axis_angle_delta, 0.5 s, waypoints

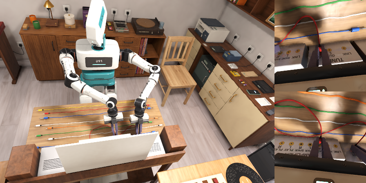R 628 75 51, 41 9 -91, 0 100 10, 10. L 658 240 55, 43 1 -91, -1 100 0, 11. Base. Camera 1222 -79 1151, -65 27 -71, 23 96 16

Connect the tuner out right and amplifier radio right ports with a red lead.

right position: 0.3 -0.1 0.1; rotation: 0.35 -0.94 -0.01 1.1; gripper: 0.0
left position: 1.2 0.0 -0.1; rotation: 0.58 -0.29 0.76 0.3; gripper: 0.0
base: 0.0 0.0 0.0
